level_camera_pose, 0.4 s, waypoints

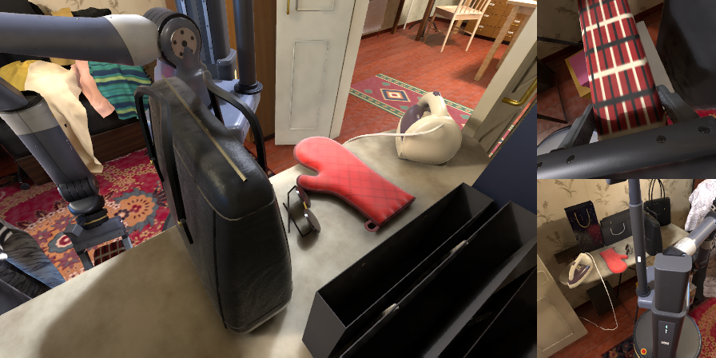R -415 643 331, 25 81 -52, -89 -2 -46, 85. Camera 1277, 0 70 72, 100 1 0
R396661333525581448411498454085

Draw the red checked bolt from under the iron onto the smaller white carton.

R398675328521579442406500467076
